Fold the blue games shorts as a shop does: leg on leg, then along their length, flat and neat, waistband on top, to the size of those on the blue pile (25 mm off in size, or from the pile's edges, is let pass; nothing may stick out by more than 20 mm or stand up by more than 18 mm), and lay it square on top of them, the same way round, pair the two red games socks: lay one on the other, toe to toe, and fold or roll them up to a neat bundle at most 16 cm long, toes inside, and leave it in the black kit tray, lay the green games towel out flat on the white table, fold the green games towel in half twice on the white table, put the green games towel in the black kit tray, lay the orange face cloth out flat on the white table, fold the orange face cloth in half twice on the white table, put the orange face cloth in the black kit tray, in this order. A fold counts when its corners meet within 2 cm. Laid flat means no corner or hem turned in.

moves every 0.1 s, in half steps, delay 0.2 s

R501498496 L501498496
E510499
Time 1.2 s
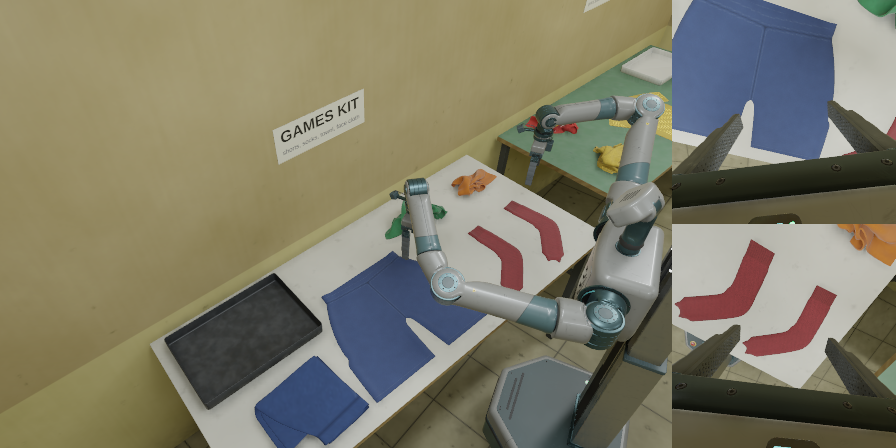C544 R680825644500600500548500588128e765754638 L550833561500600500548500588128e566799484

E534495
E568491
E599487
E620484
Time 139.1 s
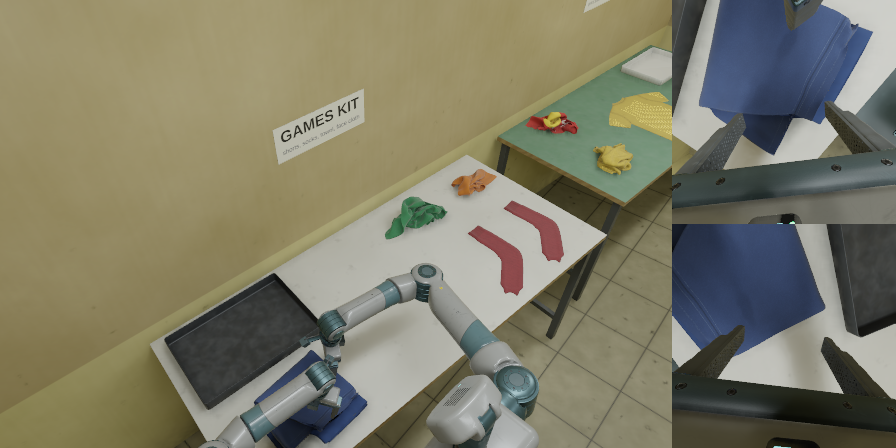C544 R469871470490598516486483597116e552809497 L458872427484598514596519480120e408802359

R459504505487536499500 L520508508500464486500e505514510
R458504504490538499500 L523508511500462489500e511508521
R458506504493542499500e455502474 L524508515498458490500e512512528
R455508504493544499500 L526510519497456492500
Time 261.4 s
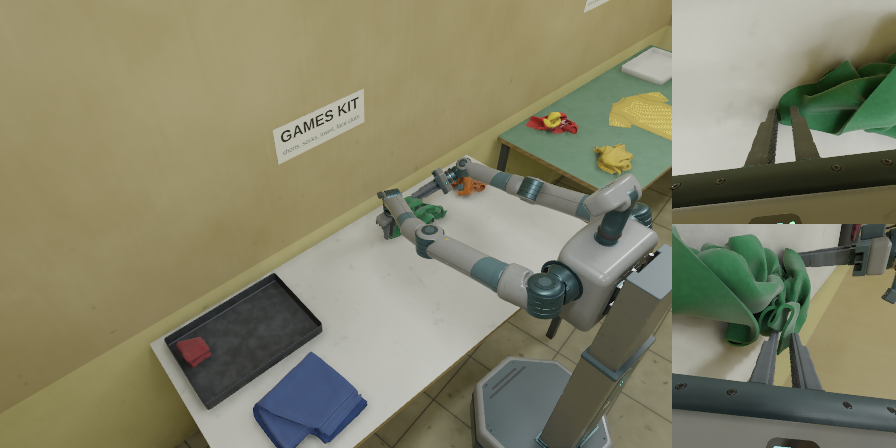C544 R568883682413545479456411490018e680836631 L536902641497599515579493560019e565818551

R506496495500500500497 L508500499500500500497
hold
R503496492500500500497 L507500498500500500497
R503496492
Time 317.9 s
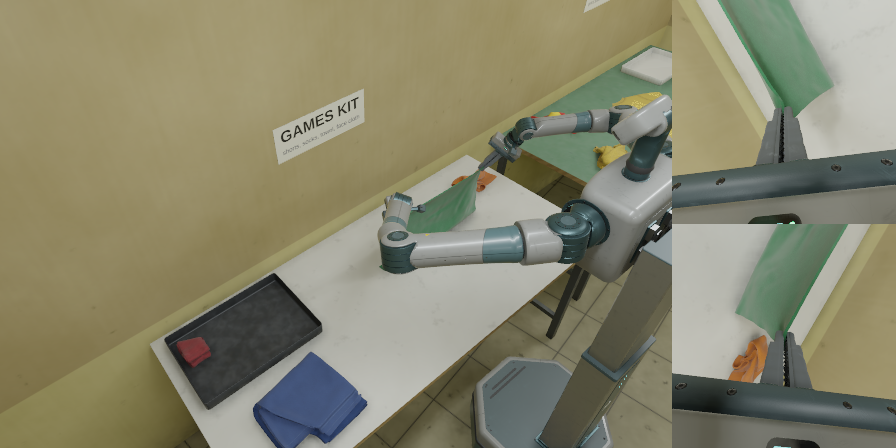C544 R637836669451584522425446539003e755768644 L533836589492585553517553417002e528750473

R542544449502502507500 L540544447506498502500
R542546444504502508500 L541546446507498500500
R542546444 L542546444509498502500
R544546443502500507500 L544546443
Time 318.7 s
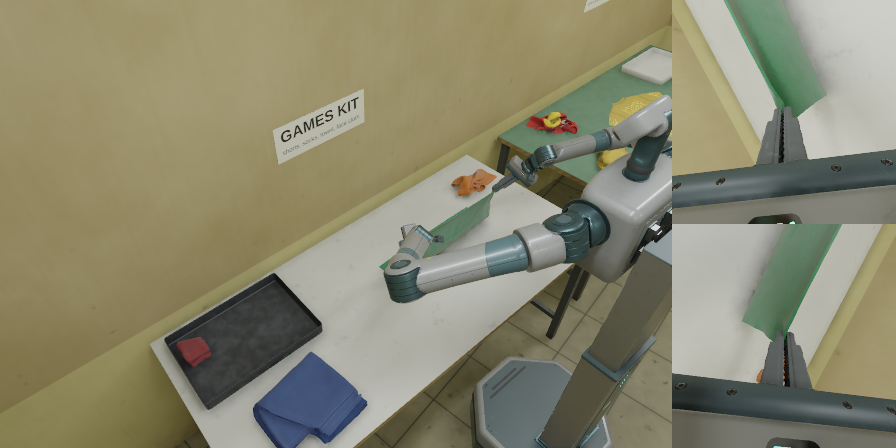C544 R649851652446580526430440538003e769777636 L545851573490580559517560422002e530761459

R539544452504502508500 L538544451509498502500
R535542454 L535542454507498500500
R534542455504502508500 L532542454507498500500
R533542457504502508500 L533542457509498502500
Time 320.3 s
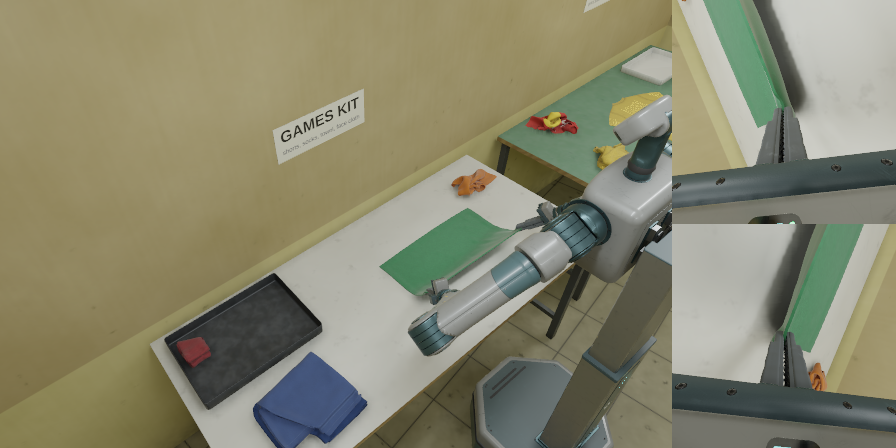C544 R672882622435567535442426535003e791797609 L568882543485568572518574435002e547786433

R523532470502500507500 L522532471
R522530474 L521530473506498502500
R521528473 L519530475
R521528476503502502500 L519528475
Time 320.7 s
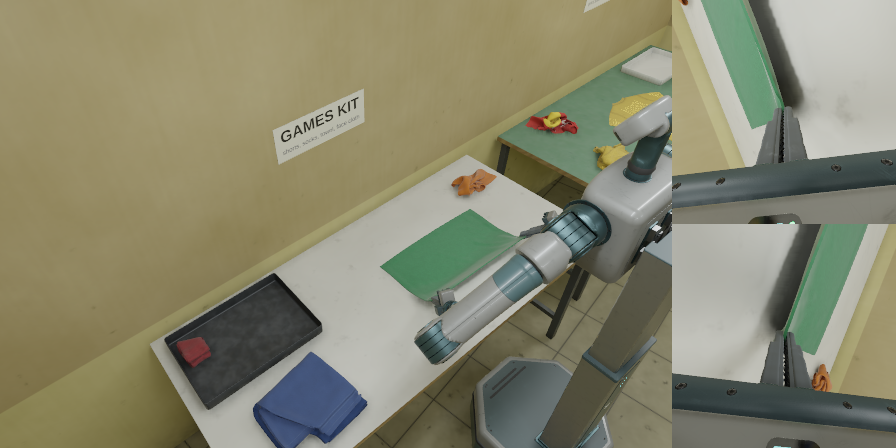C544 R675887618433565536445424534003e793801604 L571887538484565574518576438002e550789431

R518526476 L518526476502500501500
R517526478502500504500 L517524478504500501500
R516524479 L517524478
R516522482 L515522481
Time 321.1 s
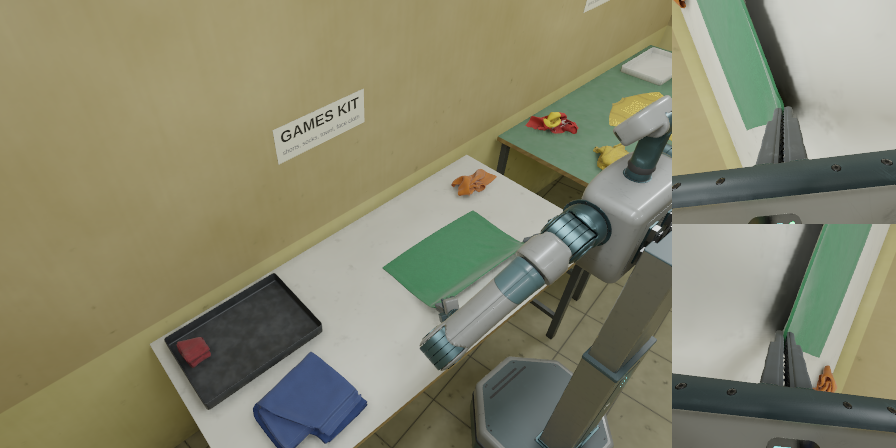C544 R678893614432563537446422533003e795804599 L574892534483564575517577439002e553793429

R514518485 L512518484
R511512488502500501500 L508512489502500501500
R506508492 L504508491
hold
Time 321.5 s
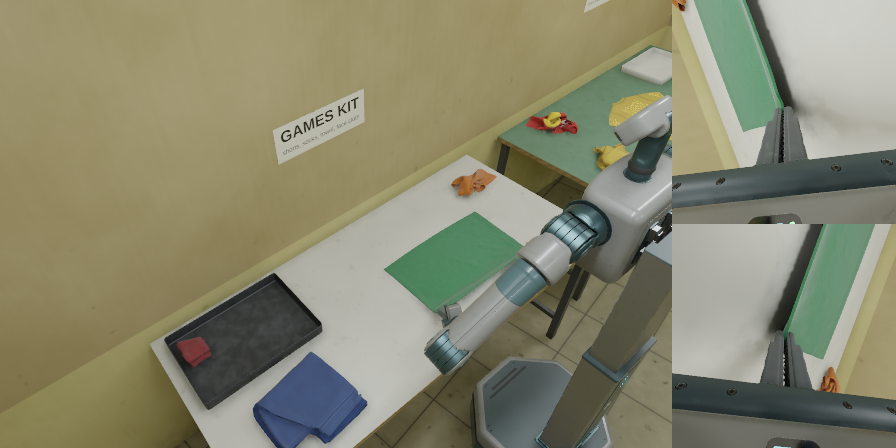C544 R681897611431562537447422533003e796806594 L577896531484562576517578440002e556796427

hold
L501498498
hold
hold
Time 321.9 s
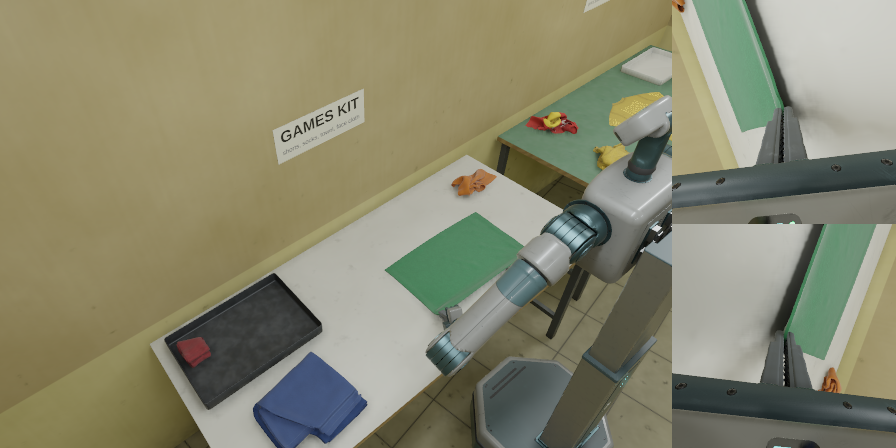C544 R681898610431562537447421532003e796807593 L577898530483562577517578440002e557796427

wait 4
R502500501500500500517 L501498498500500500517
hold
hold
R501498498
hold
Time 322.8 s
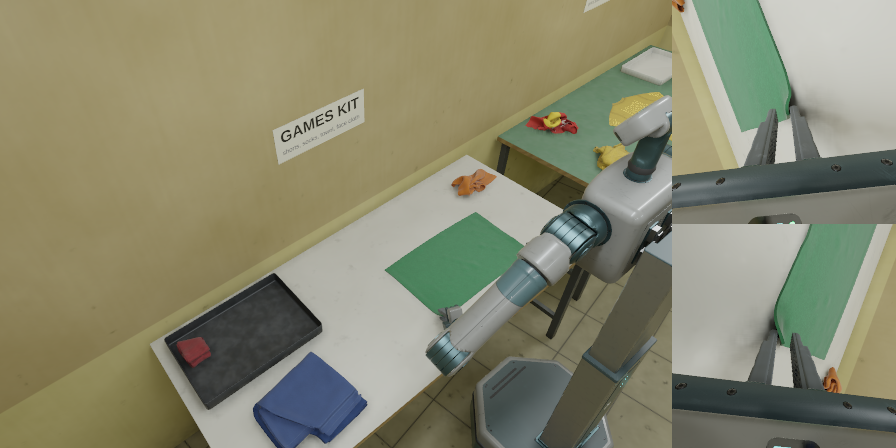C544 R681898610431562537447421532020e796807593 L577897530484562577517578440019e557796427

hold
R502498497 L502498497
R506496495 L502496494
R514490491 L505490484
R529482485 L507482470
R537474481 L511474458
R541464479e533462503 L510466454
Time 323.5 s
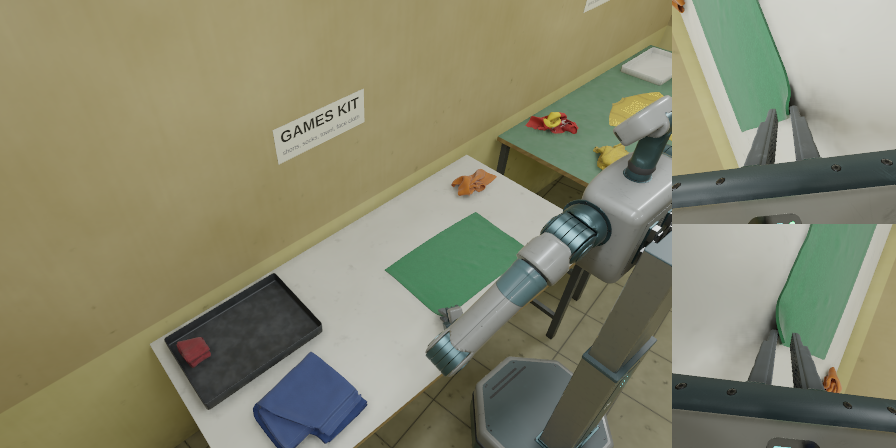C544 R683897609431562537447421532020e798805593 L578897529484562577517578440019e556795425

R539458479e531460506 L510458457
R535452481e530456510 L509452462
R528456483 L509454469
R521462489 L505462476
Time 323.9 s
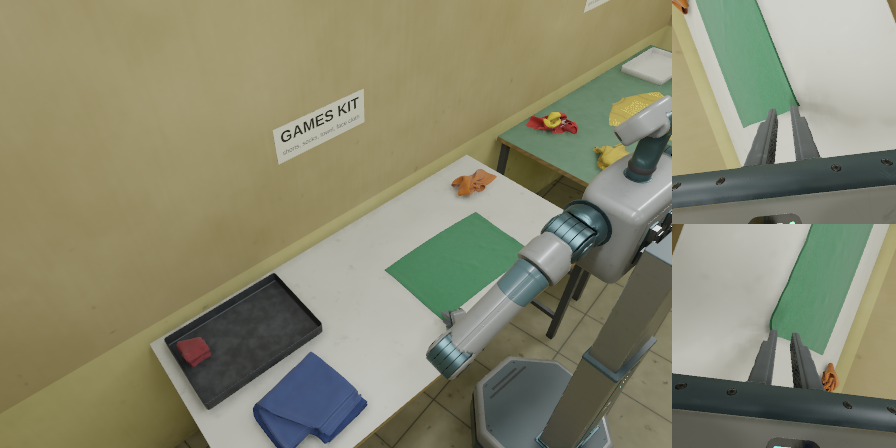C544 R689891606431562537447421532020e804798593 L579891522483562577517578440019e555788420

R513476492 L505476486
hold
L502494497
hold
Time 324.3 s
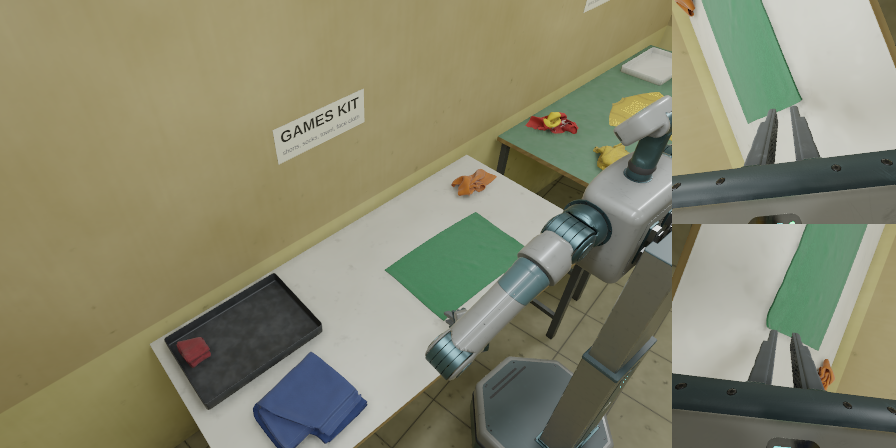C544 R692886604431562537447421532020e806794594 L580885518483562577517578440019e554784418

R501498498
hold
R501498498500500500522 L500498500500500500522
R499494502498502499500 L499496502500498500500
R495490506 L497490508498498499500
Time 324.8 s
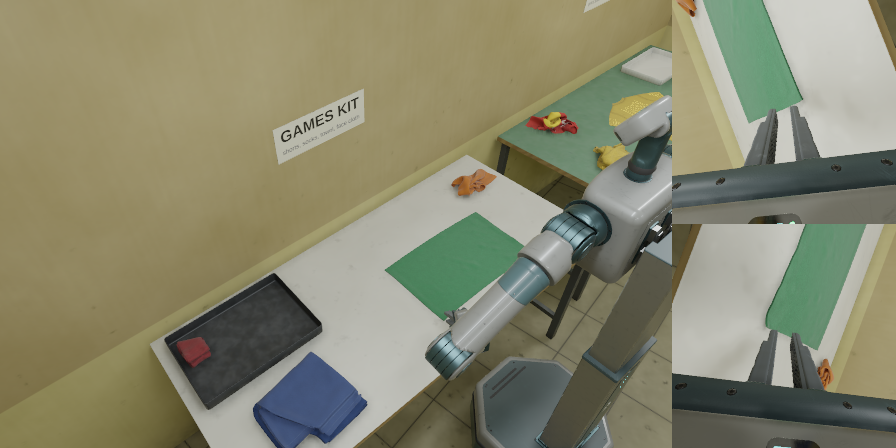C544 R692885604431562537447421532028e806794594 L580885518484562577517578440031e554784418

R489482514496504495500 L491482518494496498500
R481474521494506491500 L484474528490494497500
R473466529492510487500 L479468537485490496500
R466464535491510486500 L476464545484490495500
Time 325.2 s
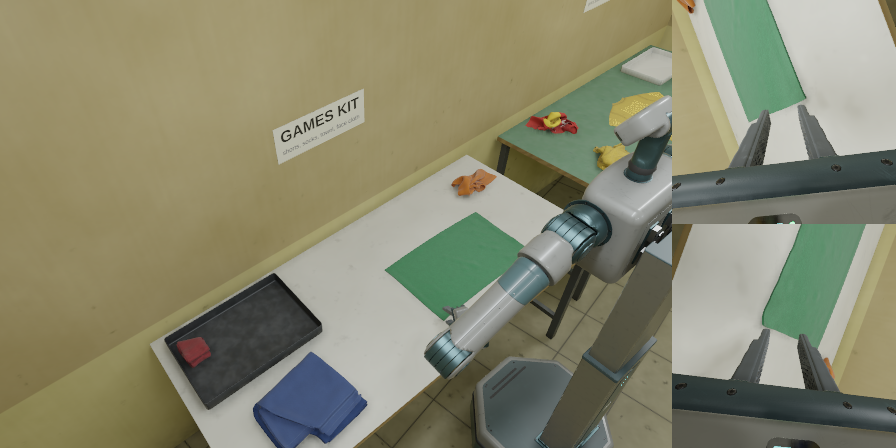C544 R691884606432563537447423534042e806794595 L579883520483564575519577439041e554784418

R461466538489510484500 L474464551482490494500
R459468541489510484500 L472466554481490495500e467492553
R454472543491510483500 L471470558481490495500
R453476545491510483500 L471476561481490495500
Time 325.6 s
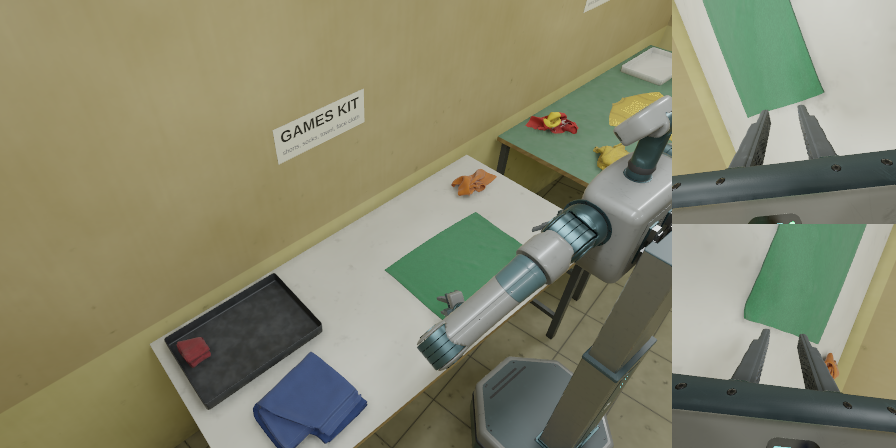C544 R684877613441572538442430543042e799793605 L574877529480572566525569432041e548781425

R452482546491510483500 L470482563480490493500
R450486550488510483500 L466488565480488493500
R447494553486512482500 L465494569479488491500
R443498555483512479500 L463500572477488490500
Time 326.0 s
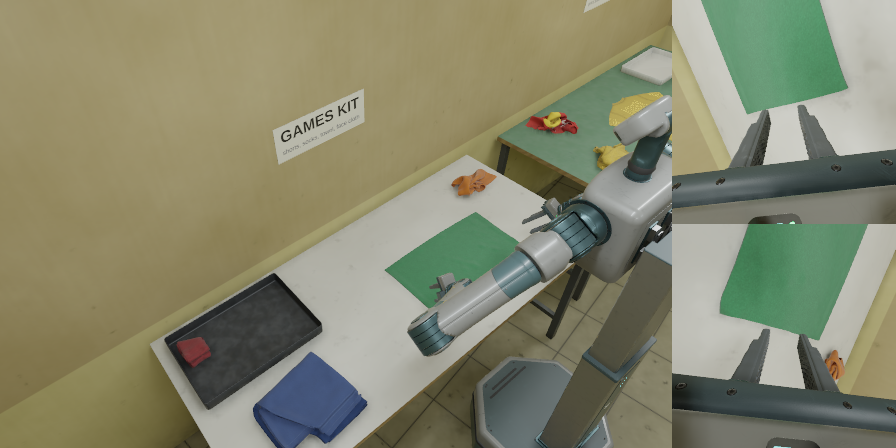C544 R677875620450578537439438549042e792795610 L569874538479579558531562427041e545782433

R438504558481512478500 L462504579474488488500
R431504561480512477500 L460506585472488487500
R427506563480512477500 L459506590471488485500
R425508566480512477500 L459506594471488485500
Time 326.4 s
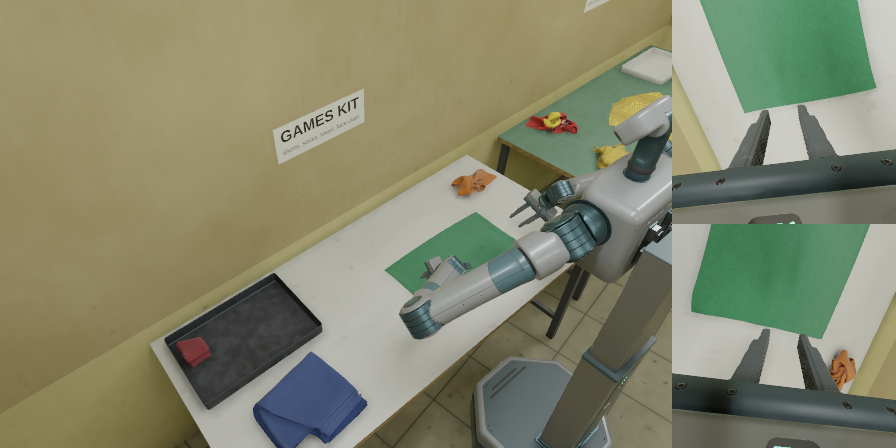C544 R667875630462587532436451559042e778799618 L562875551480587545540549422041e541784448

R424510567480512477500 L457508596471488485500
R422510566478512476500 L456510594472488487500e497496639
R425512566478512476500 L455512592472488487500
R428512566480512477500 L456514587472488487500
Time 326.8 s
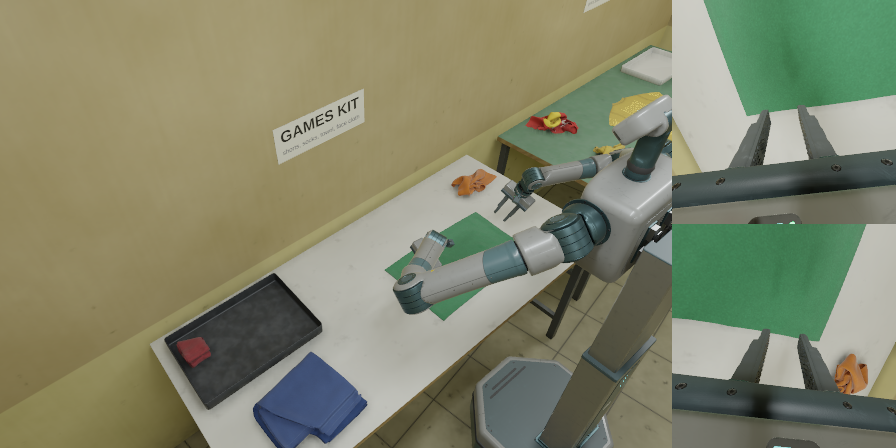C544 R653877643478595521435470570042e752801628 L554877569486596526550529418041e538785475

R436514562481510478500 L460514583474490485500
R441518558480510480500 L461518574475490486500
R446530554481508483500 L464530568478492486500
R451544551484506485500 L466544562481494488500
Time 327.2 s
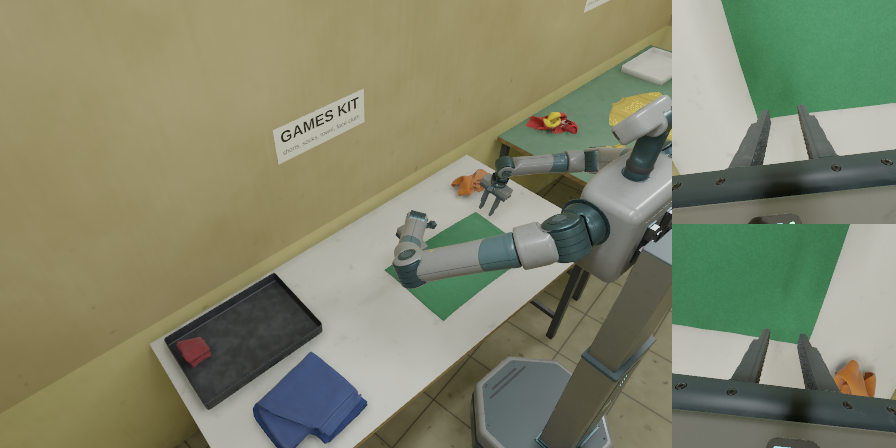C544 R642880653491599511436486576042e734801631 L547880582493599511556514418041e540785492

R459554544485506486500 L470556553484494488500
R467558537487504490500 L474556543487496490500
R475546529490504493500 L481546531490496493500
R487532518 L488532519
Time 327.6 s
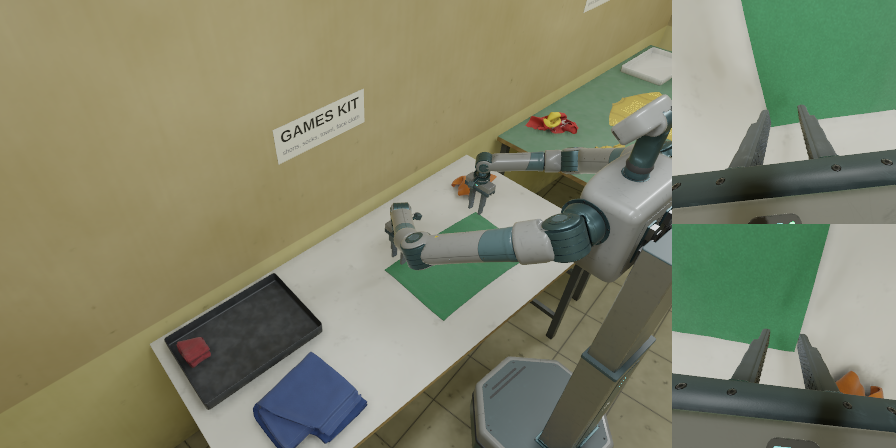C544 R634888662501600500439501579042e713799630 L541888593501600499559499420041e548787512

R494516508500502497500 L494518508497498500500
hold
R501500498 L501500498
hold
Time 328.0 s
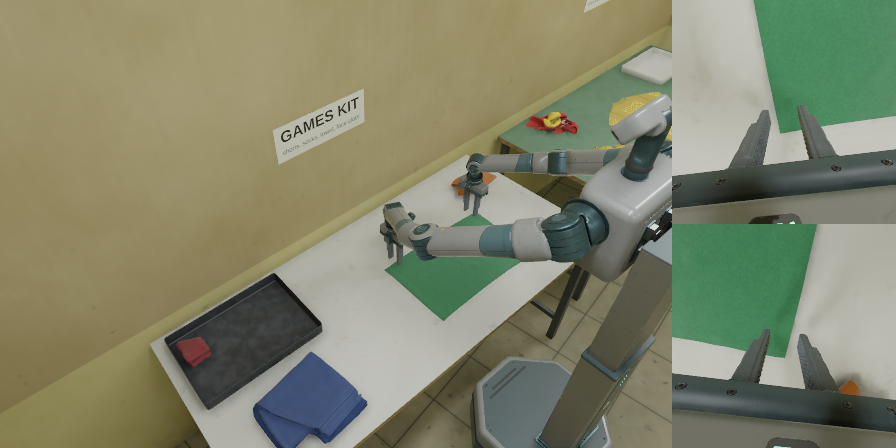C544 R631893665503600496440506580042e700799627 L539893597504600496561494421041e557790524

hold
hold
R501508498 L501508498
R502520497500498500500 L502520501
R502530497 L502528501
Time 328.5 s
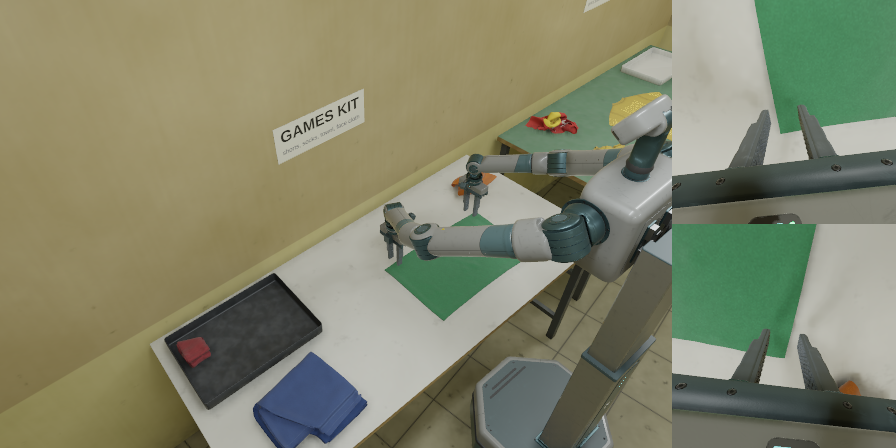C544 R631894665503600496440505580042e699799626 L539894597503600496561495421041e557790524

R501532498 L503532502
R501532498 L502532501
R501530498 L503530500502502501500
R502520497 L502520497
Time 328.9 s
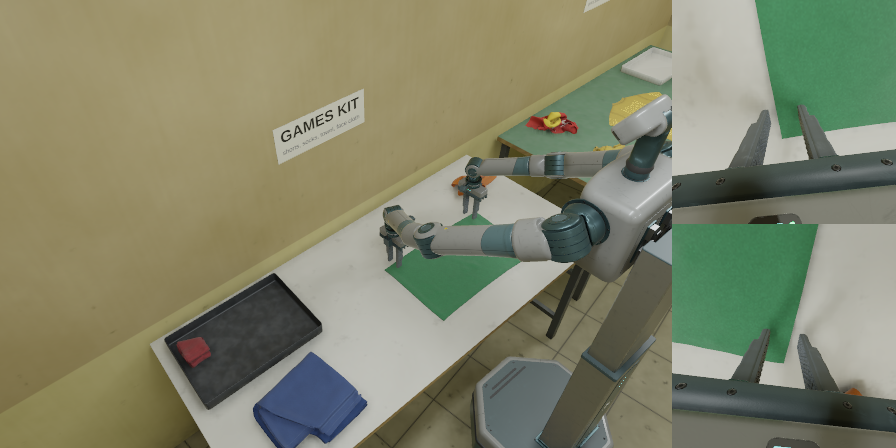C544 R631899665504600496439506579042e696800624 L538899597504600496561494421041e561792527

hold
hold
L502500497
hold
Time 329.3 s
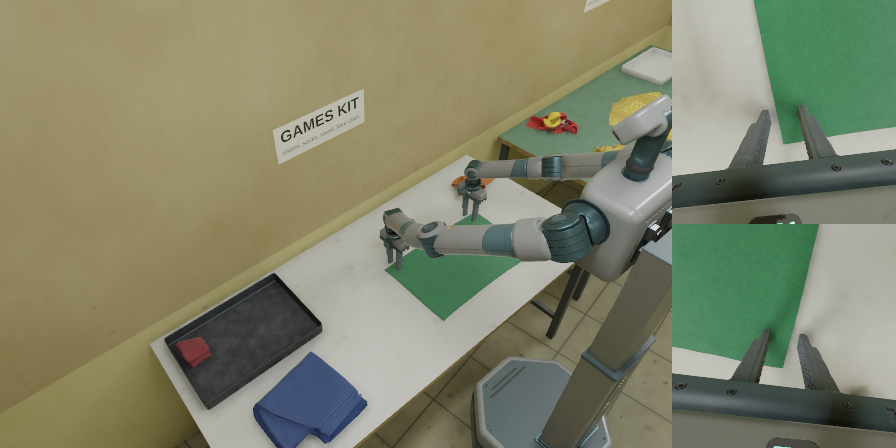C544 R631902665504600496440506579042e693800623 L539902598503600496560495420041e564794530

hold
R504502495500500503497 L505500494500500500497
R506502492500500503496 L506500492500500500496
R506502492502500501497 L507500490
R507502490 L507500490500500500497
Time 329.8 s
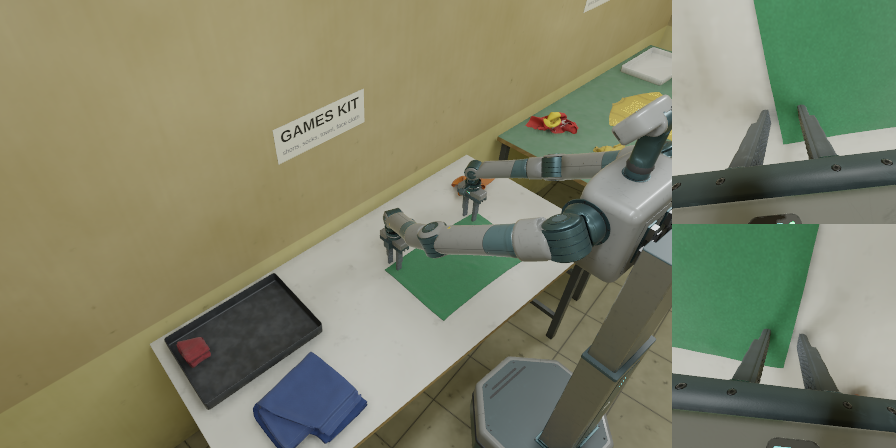C544 R631902665504600496439506579039e693800622 L539902598503600496560495420040e564794530

R507502490500500500497 L507500490
R507502490 L507500490500500500497
R506504492500500500497
R507504490 L504500491500500500497
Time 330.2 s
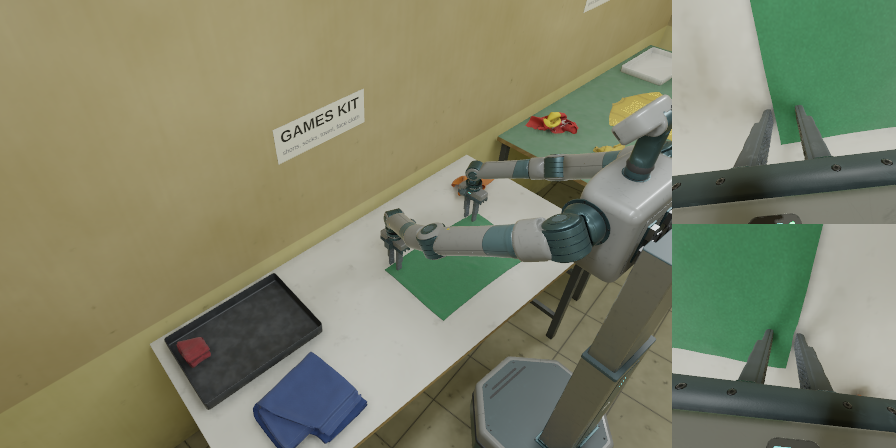C544 R631902664503600496439505579033e695801623 L539902597503600496560495420034e563794528

R509504492500500500497 L506500489
R509504492 L506502489500498500497
R509504492500500500497 L507502490
R509504492 L506502492500500500497
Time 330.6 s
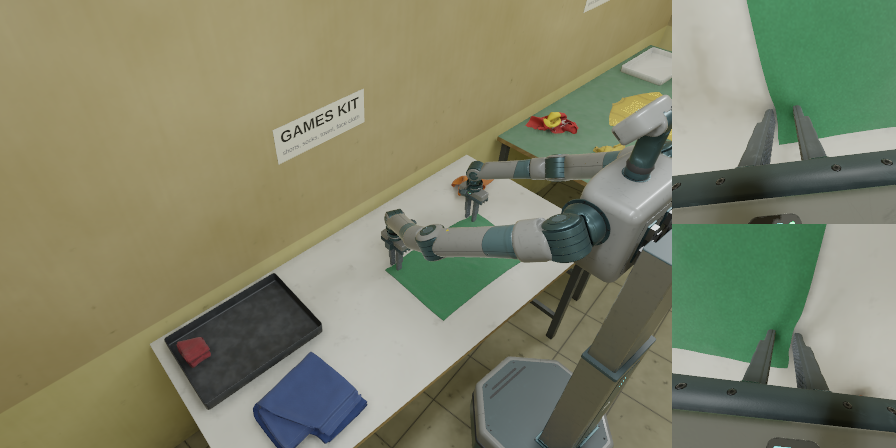C544 R632902663503600496439505579027e697802623 L540902596503600496560495420025e562795526

R509504492500500500497 L507502490
R509504492 L507502490500500500497
R509504492500500500497
R509504492 L506502492499500502497
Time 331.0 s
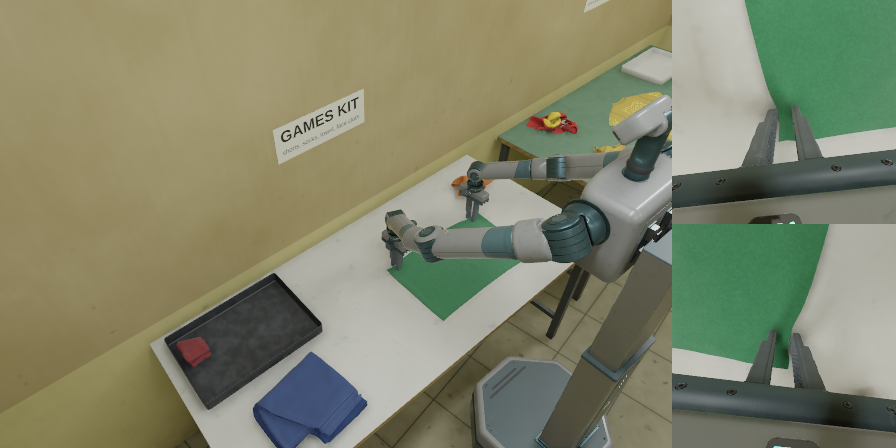C544 R632902663503600496439505579022e698802623 L540902595503600496560495420023e561795525

R508504493500500500497
L502502494500500500497
R505504496500500500497 L502502494
L501502496500500500497
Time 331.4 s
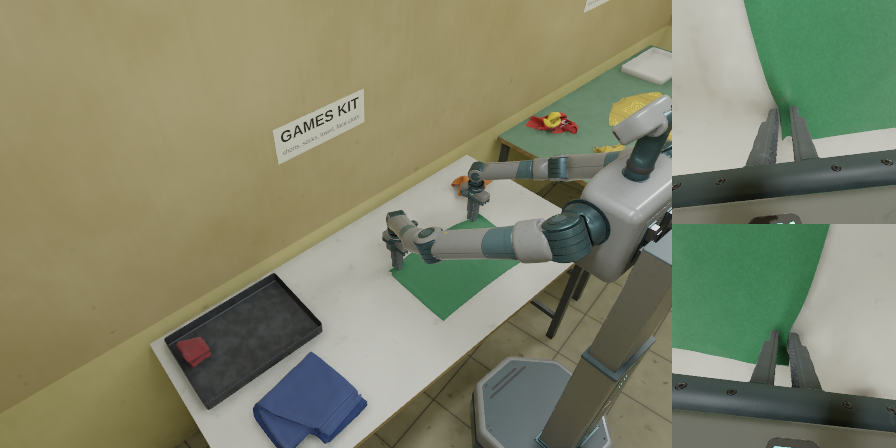C544 R633902662503600496439505579017e699802624 L541902594503600496560495420015e561795524

R504506498501500498497
L501502496500500500497
R504504498500500500497
R504504498500500500500 L501502496500500500497
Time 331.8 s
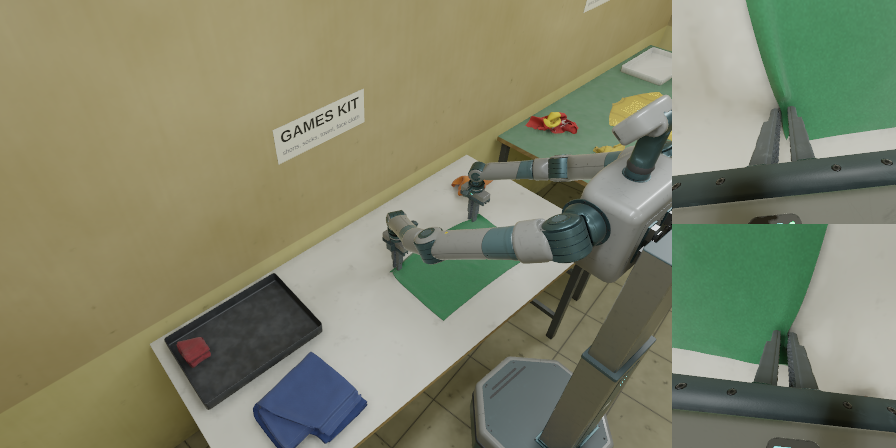C544 R633902662503600496439505579012e699803624 L541902594503600496560495420012e561795524

R503506500500500500497
hold
hold
hold
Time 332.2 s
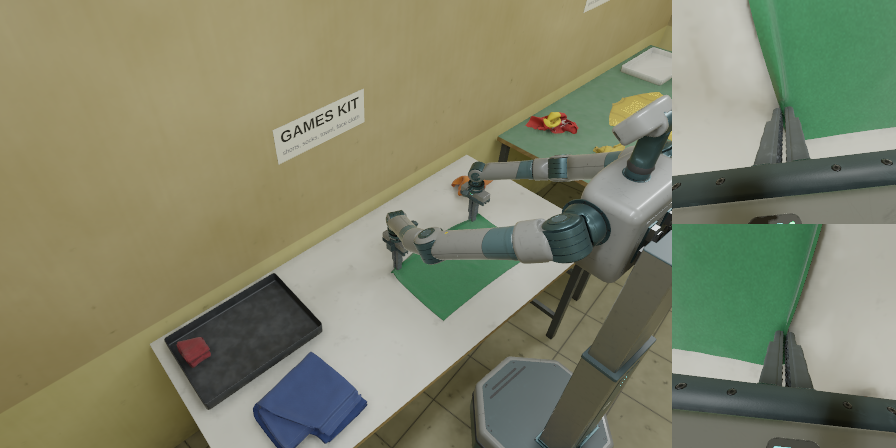C544 R633902662503600495439505579005e699802623 L541902594503600496560495420005e561795524

R504498498502500501500 L502496497
R505490496503500502508 L504488495500500503500
R506474495e526492515 L505472494503500502500e476484479
R509456492505500504500 L506456489505500504500
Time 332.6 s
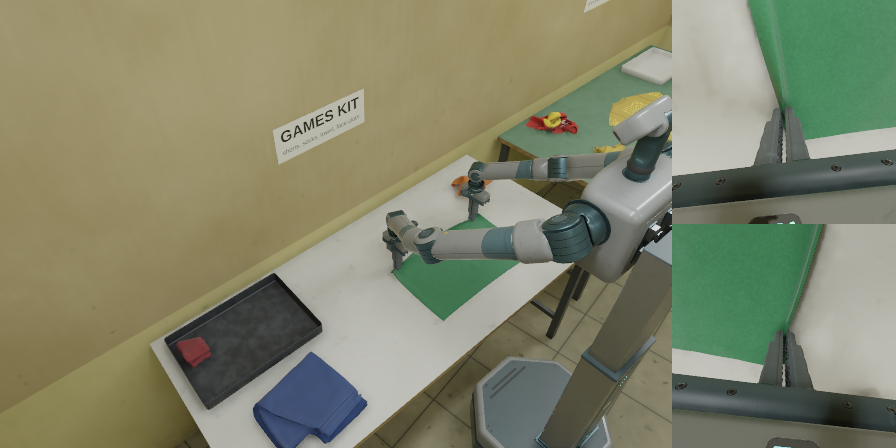C544 R633902662503600495439505579005e699802624 L541902594503600496560495420005e560795524

R510440487506500505500 L509440484506500505500
R515434481508500506500 L513432480508500506500
R518432476508500506500 L518430476510500507500
R522432471510500507500 L522432471510500507500
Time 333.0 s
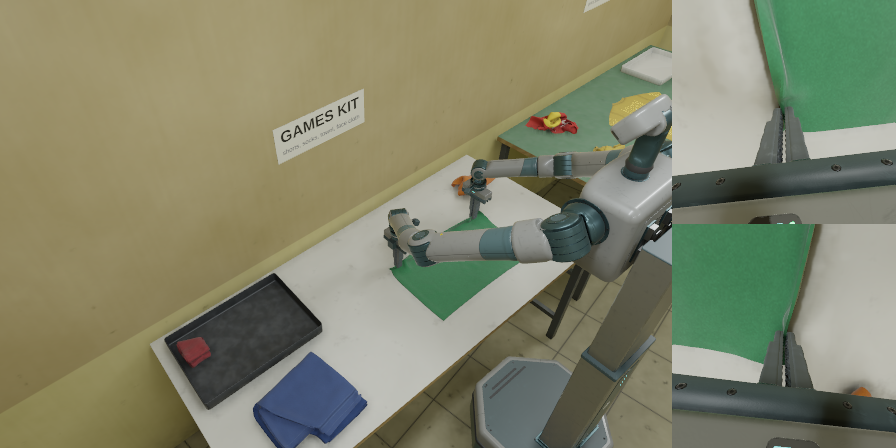C544 R634896661501600499439502579005e707801627 L542896593501600498560498420005e554792518

R525434467510500507500 L525436467510500507500
R529438462510500510500 L529438462511500508500
R532442461510500510500 L530442457512500507500
R534446458511500508500 L533446457512500507500
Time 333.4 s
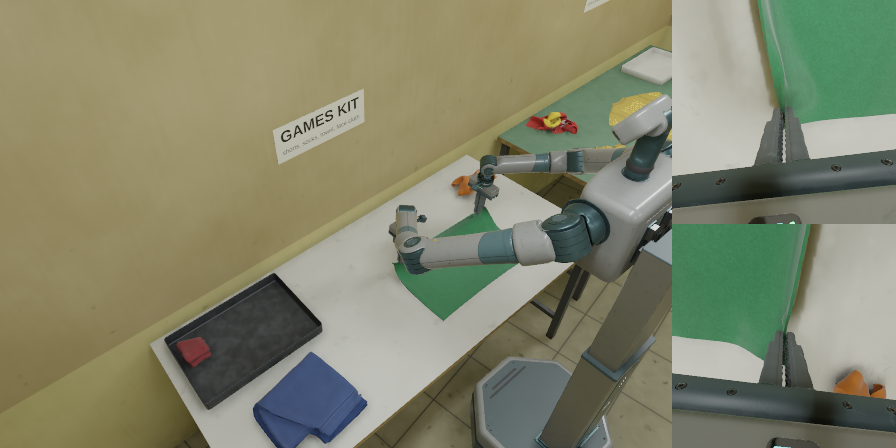C544 R637884656496600506439493579005e723800631 L545884588495600505560507420005e544786503

R534450455511500508500 L534450455512500507500e475478441
R534452453513500510500 L535452454513500510500
R536454452513500510500 L536454449513500510500
R539456449513500510500 L539454449513500510500
